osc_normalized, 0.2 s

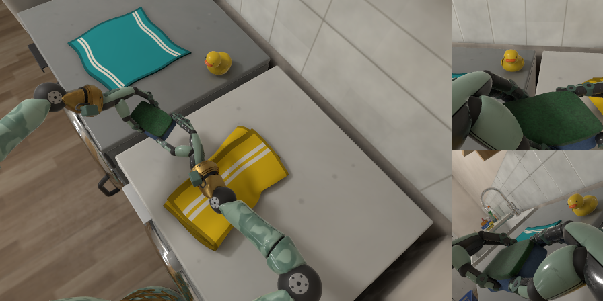R 498 -44 106, 18 98 -9, 98 -18 -1, 60, tips 12 27 104, 18 94 102, 4 104 103. L 540 3 105, -18 -66 -73, -97 26 0, 51, tips 12 -5 105, 18 -68 105, 3 -70 105. Camera 191 -200 710, 44 2 -90, 15 -99 6

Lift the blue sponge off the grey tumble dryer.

[0.000, 0.000, 0.000, 0.000, 0.000, 0.000, -0.38, -0.002, 0.009, 0.002, 0.000, 0.000, 0.000, 0.000, -0.006, 0.004, 0.000, 0.000, 0.000, 0.000, 0.000, 0.000, 0.09, 0.000, 0.000, 0.000, 0.000, 0.000, 0.000, 0.000, 0.000, 0.000]
